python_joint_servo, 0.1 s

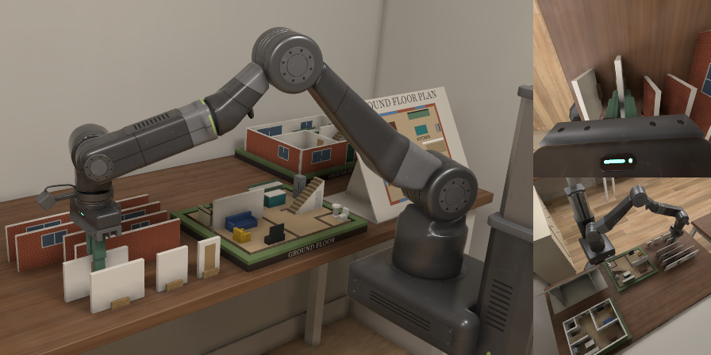R joints -69 60 49 0 71 -20, 363 605 859, 0 -1 -100, 100 -1 0, 7. Torso joints 410. Base. Camera -667 1121 1460, 70 -63 -35, -65 -76 6
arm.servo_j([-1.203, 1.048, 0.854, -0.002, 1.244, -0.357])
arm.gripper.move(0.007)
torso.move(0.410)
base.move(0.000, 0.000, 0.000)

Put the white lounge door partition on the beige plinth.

arm.servo_j([-1.199, 1.020, 0.848, -0.002, 1.279, -0.369])
arm.gripper.move(0.000)
